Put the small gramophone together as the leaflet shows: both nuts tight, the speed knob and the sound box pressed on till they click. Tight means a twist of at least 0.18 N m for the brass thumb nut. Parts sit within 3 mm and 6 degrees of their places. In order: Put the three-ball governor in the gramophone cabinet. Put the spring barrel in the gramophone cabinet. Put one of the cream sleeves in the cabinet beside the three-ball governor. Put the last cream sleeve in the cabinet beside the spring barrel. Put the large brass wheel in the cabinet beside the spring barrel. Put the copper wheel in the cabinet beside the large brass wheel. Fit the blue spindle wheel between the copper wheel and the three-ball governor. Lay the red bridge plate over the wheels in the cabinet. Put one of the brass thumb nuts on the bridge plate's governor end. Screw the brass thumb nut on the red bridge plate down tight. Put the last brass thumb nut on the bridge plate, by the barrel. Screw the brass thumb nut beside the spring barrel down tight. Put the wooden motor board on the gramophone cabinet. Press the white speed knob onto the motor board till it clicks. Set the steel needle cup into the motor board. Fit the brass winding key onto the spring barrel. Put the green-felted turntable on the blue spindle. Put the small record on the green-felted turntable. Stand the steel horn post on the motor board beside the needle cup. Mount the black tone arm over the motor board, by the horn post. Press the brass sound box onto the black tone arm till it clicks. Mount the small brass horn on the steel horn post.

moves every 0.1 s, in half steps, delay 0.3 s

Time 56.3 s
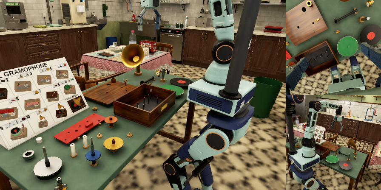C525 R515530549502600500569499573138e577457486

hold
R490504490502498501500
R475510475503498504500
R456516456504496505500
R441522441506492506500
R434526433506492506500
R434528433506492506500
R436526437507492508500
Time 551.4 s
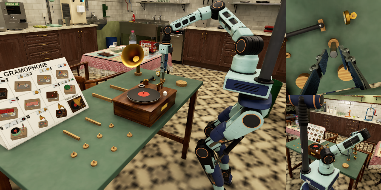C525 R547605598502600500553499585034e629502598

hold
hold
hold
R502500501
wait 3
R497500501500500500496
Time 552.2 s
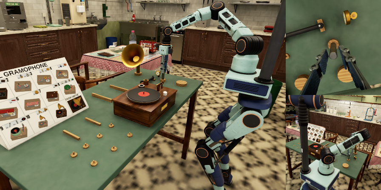C525 R548606598502600500553499585034e629503599

R496500503500500500492
hold
hold
R501500498500500500488
hold
hold
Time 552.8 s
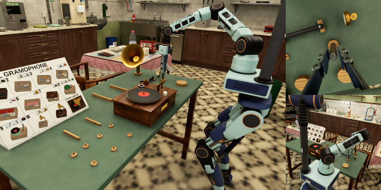C525 R547606599502600500553499585026e629503599

hold
hold
R500500500500500500492
hold
hold
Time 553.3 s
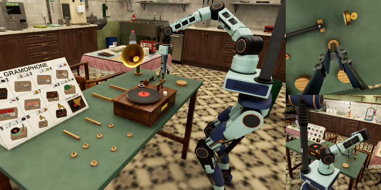C525 R547606599502600500553499585019e629503599

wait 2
R500496500
R500492500
R500486500
R499482502
R499478502
R502476501
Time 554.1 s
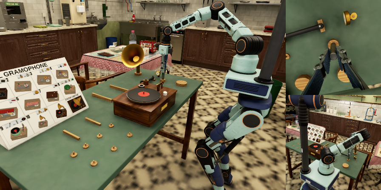C525 R547605599502600500553499585019e629502598

R502472501e505492498
R498468499
R496464491500496500500
R492460482501494498500
R490448472501492498500
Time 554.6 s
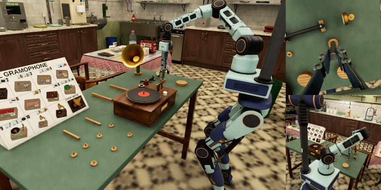C525 R547599599501600500553499585019e631500597

R485438465500490500500e496478482
R482440454498488499500
R476450447498484499500
R471464439500480500500
R468472433500478500500e470496484
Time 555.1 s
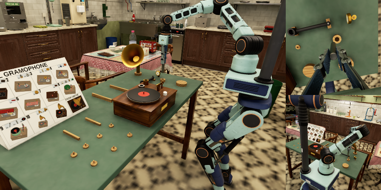C525 R545586593502600501548499588019e630494593

R466480428500476500500
R468486428500476500500
R466482428499478502500e462502482
R466482428497478501500
R468486428498476499500
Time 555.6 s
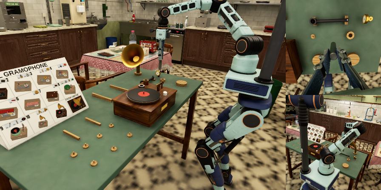C525 R537576576502600501530499595019e623491588

R468486428500476500500
R470486425502476501500e458506473
R471488428499478502500
R470484425499478502500
R470484425500478500500
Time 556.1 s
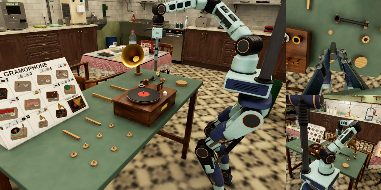C525 R528572555502600501508499600019e611492581

R464490424500478500500e450516462
R462500427500482500500
R465510434499484502500
R473520445499488502500
R486526472499494502500
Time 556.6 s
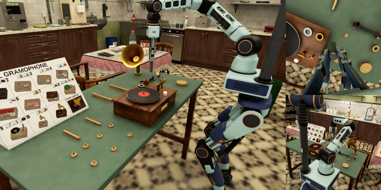C525 R519568535502600501486499599019e599494572

R495526493e491514504
R500514500
R502504501
hold
hold
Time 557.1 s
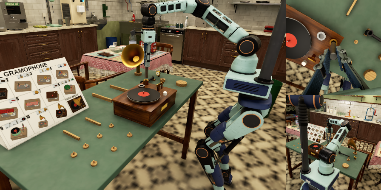C525 R513573523501600501477499597019e590499566

hold
hold
R500502500
hold
R500504500
hold
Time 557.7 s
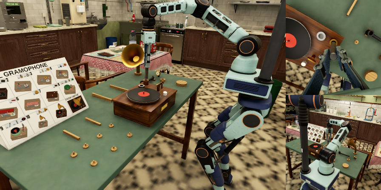C525 R513574523501600501477499597019e590499566

R500504500
R500504500
R500504500
R500504500
R500506500
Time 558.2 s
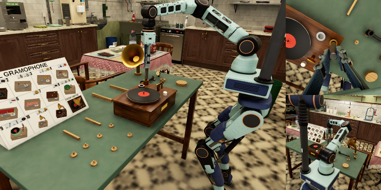C525 R513575523501600501477499597019e590499566

R502508501
R502508501
R500508500
R500512500
R500500500
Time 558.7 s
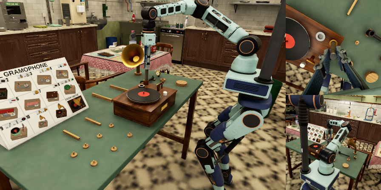C525 R513577523501600501477499597019e590500567

hold
hold
hold
R499500502
hold
hold
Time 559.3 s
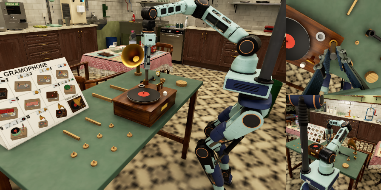C525 R513577523501600501477499597019e590500567

R500502500
R500504500
hold
R500506500
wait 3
R500504500
R498504499
R497504501
R499506502
R501506503
R503504504
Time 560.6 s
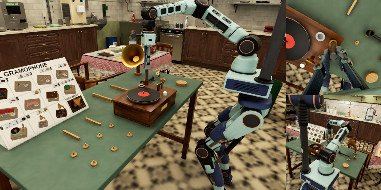C525 R513577523501600501477499597019e590500566

R503506504
R504506502
R504506500
hold
R503504499
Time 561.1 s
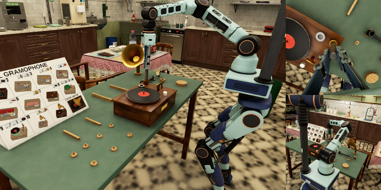C525 R513577523501600500477500597019e591499567

R501506498
R499506497
R497504496
R497504496
R496506498
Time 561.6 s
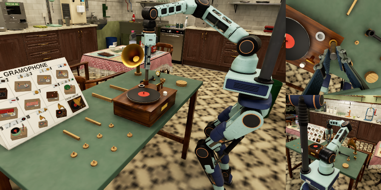C525 R514577523501600501477499597019e591499567

R496506498
R497504501
hold
R498506504
R499506506
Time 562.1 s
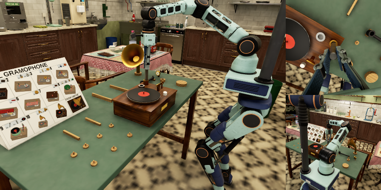C525 R513577523501600501477499597019e590500566

R502504505
R503504506
R503506506
R503506506
R505506507
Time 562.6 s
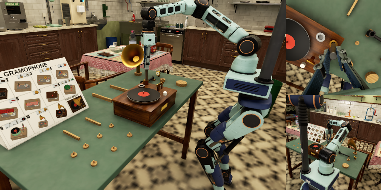C525 R513577523501600500477500597019e590500566

R504506505
R504506502
hold
R502506501
R503504499
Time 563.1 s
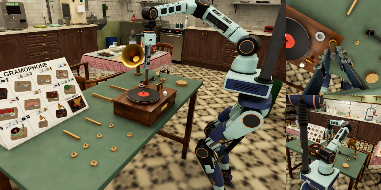C525 R514577524501600500477500597019e591499567

R502506496
R500506496
R498504495
R498506495
R497506496
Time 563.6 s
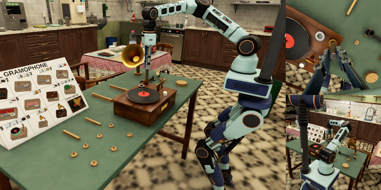C525 R514577524501600501477499597019e591499567

R496504495
R496504498
R497506501
hold
R496504503
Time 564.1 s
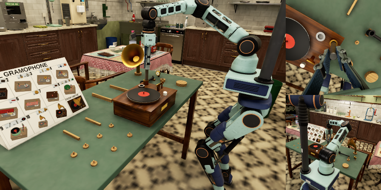C525 R513577523501600501478499597019e590499566

R497504505
R498504508
R501504507
R503506504
R502506501
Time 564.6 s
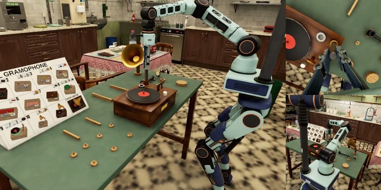C525 R513577523501600500477500597019e590499566

hold
hold
hold
hold
R505504503
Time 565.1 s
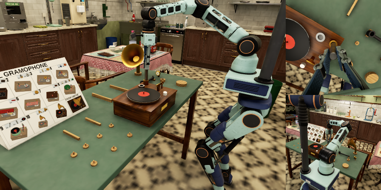C525 R513577523501600501478500597019e590499566

hold
R505506503
R502506501
R500506500
R500506500501502498500
R500506500501504498500
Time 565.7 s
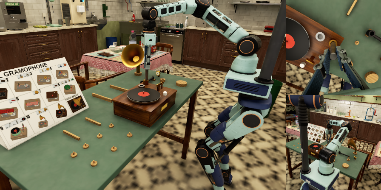C525 R513577524500600501477500597019e591499567

R501504498501500498500
R501504498500494500500
R500506500500492500500
R500504500500498500500
R500504500501506498500
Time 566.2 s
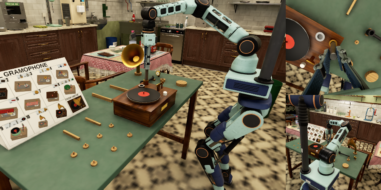C525 R513577523501600501478499598019e590499566

R498506499500508500500
R500506500500502500500
R499504502500496500500
R501504503498492499500
R502504501500496500500
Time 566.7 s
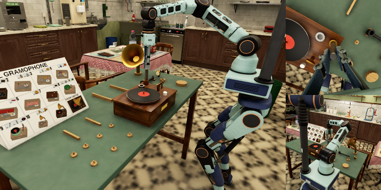C525 R513577523501600502479499598019e590499565

R502506501500504500500
R501506503501508498500
hold
R504504502501498498500
R504506500500492500500
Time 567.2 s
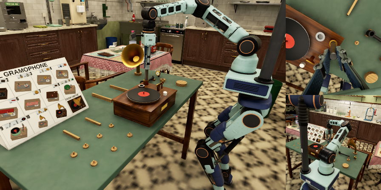C525 R513577523501600501478499597019e591498566

hold
R501506498501502498500
R501504498501506498500
R499506497501506498500
R499506497500500500500
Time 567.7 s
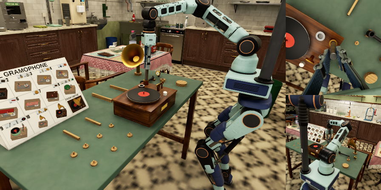C525 R514577524501600501476499597019e591498566

R499504497500494500500
R500506500498494499500
R497506501498500499500
R497504501500506500500
R500506500500506500500
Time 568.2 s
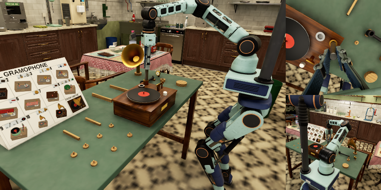C525 R513577523501600502476498597019e590498565

R501506503500500500500
R500504504500494500500
R502506505500494500500
hold
R503506506501504498500
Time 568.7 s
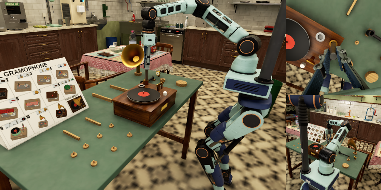C525 R513577523501600501477499597019e590498565

R504506505501508498500
R504506502
R502506501503496499500
R503506499501492498500
R503506499
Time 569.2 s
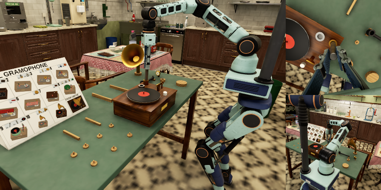C525 R513577524501600500479500598019e591498566

R501506498501502498500
R500506496501506498500
R500506496
R500506496498500499500
R497504496498494499500
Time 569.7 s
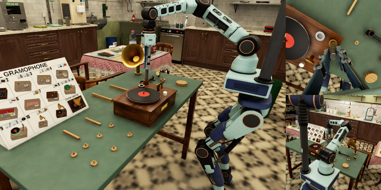C525 R514577523501600502477499597019e591498565

hold
R496506498500500500500
R496506498499506502500
R497504501497506501500
R502500501
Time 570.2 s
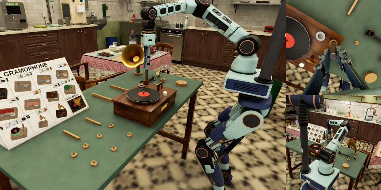C525 R513577523502600502476499597019e590498565

R502500501500502500500
R500504500
R500506500
hold
R502504501
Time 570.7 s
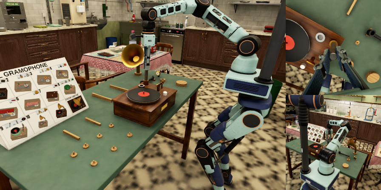C525 R513578523501600501479499598019e590498565

R502506501
R500506500
R500506500
R500504500502500501500
R500504500
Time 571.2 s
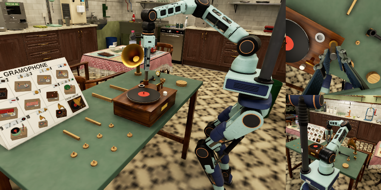C525 R513579523501600501479499598019e590498565

R500504500
R500506500
R500506500
R500506500
R500504500
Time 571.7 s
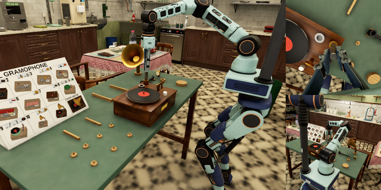C525 R513581523501600502479498598019e590499565

R500504500
R500504500
R500506500
R500506500
R500504500
